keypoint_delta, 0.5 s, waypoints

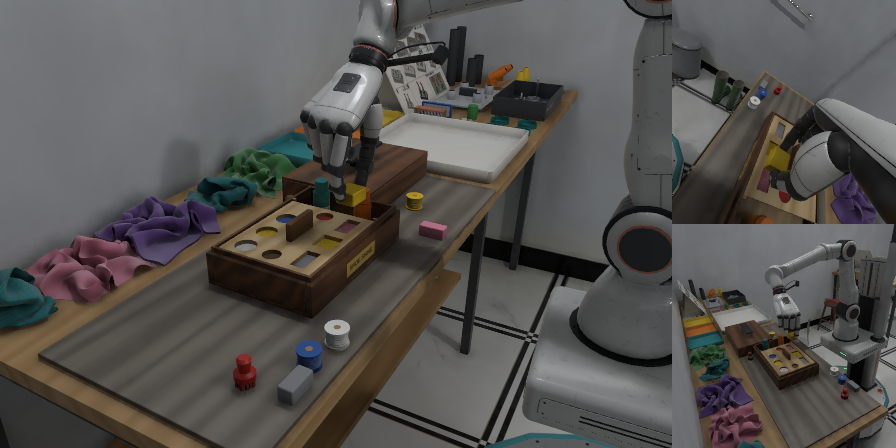R 27 378 917, 1 100 0, -58 1 -82, 20, tips 21 40 176, 22 97 178, 9 64 89, -14 61 80, -31 59 72. Camera 536, 0 44 90, 100 -1 0

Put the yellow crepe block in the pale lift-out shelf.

R462536460488500487509499510t500507499i500493499m500500500r500500500l501500500
